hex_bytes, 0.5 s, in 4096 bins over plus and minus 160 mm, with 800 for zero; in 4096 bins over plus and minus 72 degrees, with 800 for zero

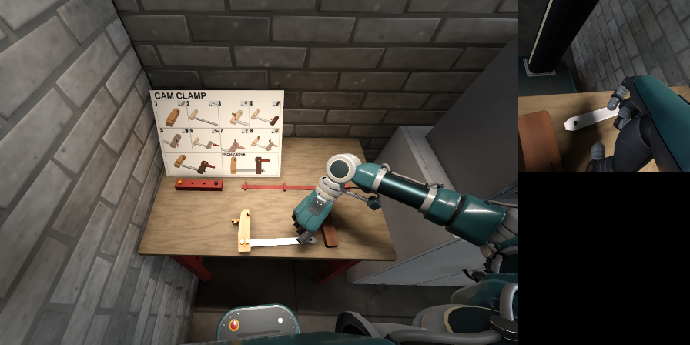R 145 626 228, -1 100 2, -67 1 -74, 30, tips 16 16 107, 16 78 108, 7 43 74, -10 40 66, -21 40 59. Base. Head -5 55. Camera 675, 0 82 57, 100 0 0

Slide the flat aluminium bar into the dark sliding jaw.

6C6A228147E5812431B09800800800800800800800800800800800800800800800800800800800800
